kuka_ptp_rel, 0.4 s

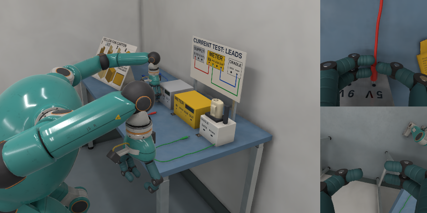R joints 118 140 -67 111 115 -110 -112, 267 -533 203, 0 0 -100, -43 90 0, 33, tips 0 -26 130, 12 24 131, -12 24 131. L joints 100 74 -56 87 90 -97 -45, 579 311 35, 0 0 -100, -14 99 0, 3, tips 0 12 128, 12 -6 130, -12 -9 130. Torso joints 330. Base. Camera 137 -1042 668, 30 85 -43, 94 -33 1

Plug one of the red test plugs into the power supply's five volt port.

R: GRIP(33.0)
L: PTP_REL {A1 0.36, A2 -1.08, A3 -0.27, A4 -2.15, A5 -0.25, A6 -0.39, A7 -1.07}
L: GRIP(0.0)
